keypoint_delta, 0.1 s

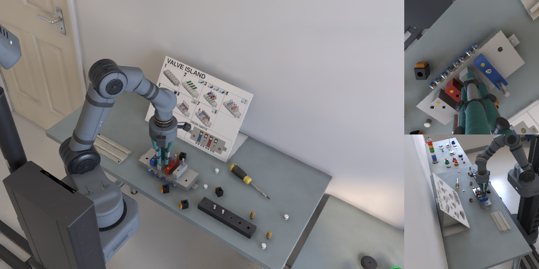R -64 1156 1045, 0 100 0, -84 0 54, 15. Base. Camera 2087, 5 69 72, 100 -7 0

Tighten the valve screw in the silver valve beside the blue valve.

R500496500506499496494499504 B500500500
